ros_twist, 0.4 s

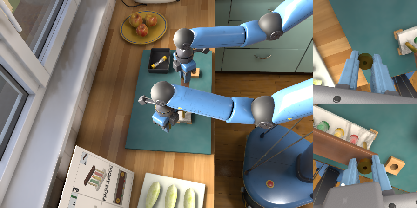R 617 18 144, 1 0 -100, 69 -72 0, 25. L 631 261 149, 0 0 -100, -38 -92 0, 23. Camera 457 695 1066, 23 -48 -85, -96 -26 -11

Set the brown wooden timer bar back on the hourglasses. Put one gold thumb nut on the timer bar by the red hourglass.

right_twist: {linear: {x: 0.000, y: -0.001, z: 0.000}, angular: {x: 0.01, y: -0.02, z: -1.52}}
right_gripper: {position: 0.000}
left_twist: {linear: {x: 0.000, y: 0.000, z: 0.000}, angular: {x: 0.00, y: 0.00, z: 0.00}}
left_gripper: {position: 0.000}
